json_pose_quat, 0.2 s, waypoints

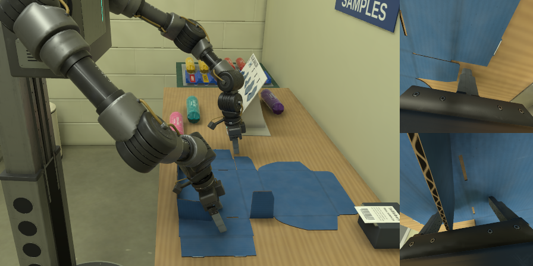R 503 -145 18, 40 4 -92, -9 100 0, 100. L 572 279 22, 17 2 -98, -9 100 0, 0. Base. Camera 456 -1122 757, -2 90 -43, 100 3 3
{"right": {"position": [0.503, -0.145, 0.018], "rotation": [0.205, -0.043, 0.978, 0.009], "gripper": 0.100}, "left": {"position": [0.572, 0.279, 0.022], "rotation": [0.087, -0.044, 0.995, 0.004], "gripper": 0.000}, "base": [0.000, 0.000, 0.000]}

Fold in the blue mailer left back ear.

{"right": {"position": [0.503, -0.145, 0.009], "rotation": [0.208, -0.042, 0.977, 0.008]}, "left": {"position": [0.574, 0.279, 0.019], "rotation": [0.086, -0.044, 0.995, 0.004]}}
